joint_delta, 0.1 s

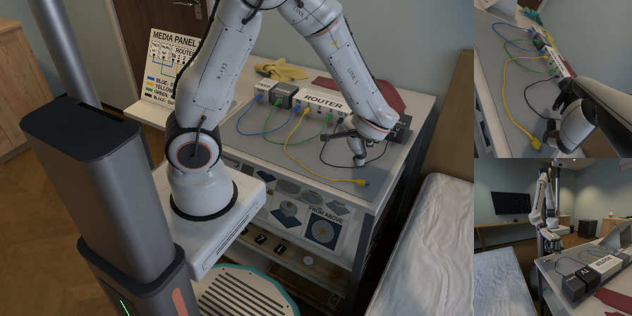R joints 47 21 128 -92 -47 47, 481 -240 71, 15 -9 -98, 86 51 8, 10, tips 24 44 154, 25 90 157, 9 62 105, -14 57 94, -31 55 84. Torso joints 545. Base. Camera -374 -469 797, 59 48 -65, 58 -81 -8

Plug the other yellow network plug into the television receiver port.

R521496510501542505499t500500500i500500500m500500500r500500500l500500500 B500500500
